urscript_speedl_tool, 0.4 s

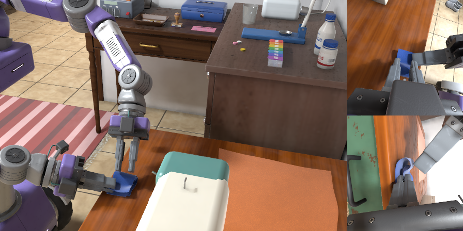R -137 612 694, 94 32 9, 32 -95 3, 3. L -102 579 723, -7 71 -70, -99 0 10, 22. Camera 1390, 2 51 86, 100 -3 0

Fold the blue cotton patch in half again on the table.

speedl(in_tool([0.000, 0.000, 0.001, 0.00, 0.00, 0.00]), a=5) # right
rq_move(255) # right
speedl(in_tool([-0.040, 0.000, 0.022, 0.00, 0.00, 0.00]), a=5) # left
rq_move(196) # left
